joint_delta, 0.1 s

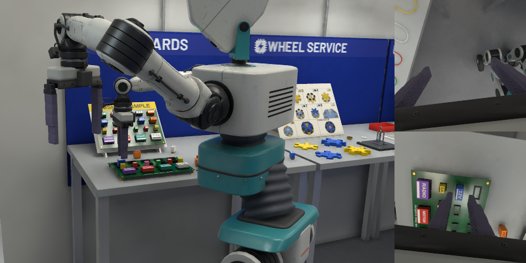R joints 91 11 -99 56 96 -84 -12, 582 -83 65, 0 0 -100, 83 -55 0, 33. L joints 13 117 6 118 123 -94 28, 309 392 270, 0 0 -100, 0 -100 0, 128. Torso joints 306. Base. Camera -524 1145 529, 52 -82 -22, -84 -54 3

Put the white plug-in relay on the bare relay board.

R522547480537521504522500 L499504505495505496498500 T496 B500500500
